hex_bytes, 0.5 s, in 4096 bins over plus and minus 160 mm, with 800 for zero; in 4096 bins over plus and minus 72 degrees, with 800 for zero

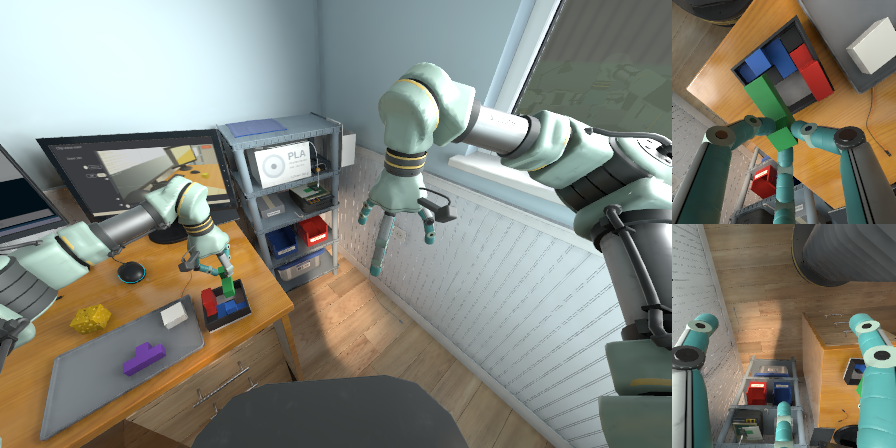R 104 297 328, 0 100 0, -100 0 -6, 142, tips 0 -82 147, 71 41 147, -71 41 147. L -321 492 418, 2 100 1, -90 2 -44, 22, tips 0 17 144, 18 -9 145, -18 -8 146. Base. Camera 612, 0 62 79, 100 0 0

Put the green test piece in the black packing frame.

8048047FE8008008000008008008008008008008008008008017BC8DA7F97FB7DCF3A800800800800800800800800800800800800
